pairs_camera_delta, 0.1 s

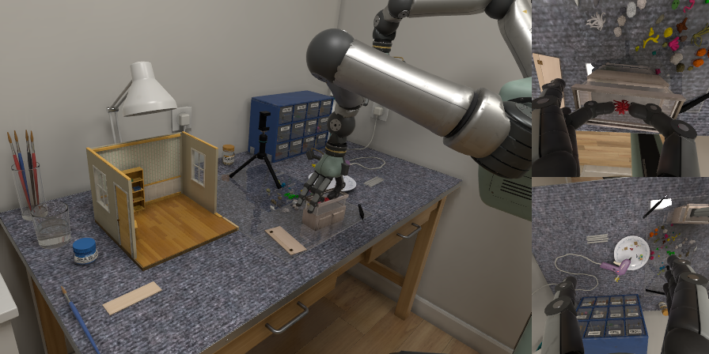R 353 -266 1241, -8 91 41, -71 23 -66, 126, tips 0 -75 145, 23 74 147, 0 74 147, -23 74 147. L 174 70 1096, -13 92 36, 77 -13 62, 18, tips 0 20 129, 23 -83 143, 0 -15 130, -23 -82 143. Camera 573, 8 -91 -41

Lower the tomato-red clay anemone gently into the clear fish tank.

R: position x=+0 y=+0 z=+0 rotation rx=+0.0 ry=+0.0 rz=+0.1 | L: position x=-1 y=+9 z=+4 rotation rx=+0.1 ry=+0.0 rz=+0.1 grip=-14 thumb thumb_x=+0 thumb_y=-3 thumb_z=-1 index index_x=+0 index_y=+0 index_z=+0 middle middle_x=+0 middle_y=+5 middle_z=-2 ring ring_x=+0 ring_y=+0 ring_z=+0
